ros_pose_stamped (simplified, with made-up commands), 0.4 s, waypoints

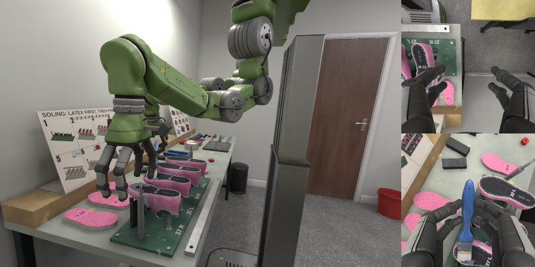R 433 176 1003, 13 -45 -88, -90 -42 8, 17, tips 18 -16 146, 18 17 146, -18 12 146, -18 -18 145. L 298 540 1035, 0 0 -100, 0 100 0, 84, tips 18 50 146, 18 -50 146, -18 -51 146, -18 50 146. Base. Camera 64 866 1219, 24 -95 -18, -97 -25 5
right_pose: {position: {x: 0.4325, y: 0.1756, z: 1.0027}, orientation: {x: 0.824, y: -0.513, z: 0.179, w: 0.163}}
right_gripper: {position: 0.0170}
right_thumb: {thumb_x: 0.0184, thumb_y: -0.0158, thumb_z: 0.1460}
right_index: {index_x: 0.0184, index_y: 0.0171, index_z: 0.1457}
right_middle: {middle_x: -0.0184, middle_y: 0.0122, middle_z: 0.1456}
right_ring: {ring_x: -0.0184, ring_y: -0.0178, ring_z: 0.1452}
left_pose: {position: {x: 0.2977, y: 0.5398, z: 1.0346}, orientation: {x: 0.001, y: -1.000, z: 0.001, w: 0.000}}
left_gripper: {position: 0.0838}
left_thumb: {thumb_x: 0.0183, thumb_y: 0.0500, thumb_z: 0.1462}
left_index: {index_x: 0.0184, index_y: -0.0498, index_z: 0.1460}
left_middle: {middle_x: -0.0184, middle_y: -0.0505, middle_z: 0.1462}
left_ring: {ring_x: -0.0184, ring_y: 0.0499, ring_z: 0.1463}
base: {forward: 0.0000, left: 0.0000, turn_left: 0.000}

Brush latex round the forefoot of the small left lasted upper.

right_pose: {position: {x: 0.4461, y: 0.1649, z: 1.0016}, orientation: {x: 0.822, y: -0.513, z: 0.182, w: 0.164}}
right_gripper: {position: 0.0020}
right_thumb: {thumb_x: 0.0186, thumb_y: 0.0117, thumb_z: 0.1313}
right_index: {index_x: 0.0194, index_y: -0.0216, index_z: 0.1227}
right_middle: {middle_x: -0.0184, middle_y: -0.0250, middle_z: 0.1216}
right_ring: {ring_x: -0.0184, ring_y: 0.0178, ring_z: 0.1257}
left_pose: {position: {x: 0.2979, y: 0.5398, z: 1.0345}, orientation: {x: 0.001, y: -1.000, z: 0.001, w: 0.000}}
left_thumb: {thumb_x: 0.0183, thumb_y: 0.0501, thumb_z: 0.1462}
left_index: {index_x: 0.0184, index_y: -0.0506, index_z: 0.1459}
left_middle: {middle_x: -0.0184, middle_y: -0.0504, middle_z: 0.1463}
left_ring: {ring_x: -0.0184, ring_y: 0.0506, ring_z: 0.1464}
base: {forward: -0.0001, left: -0.0002, turn_left: 0.000}
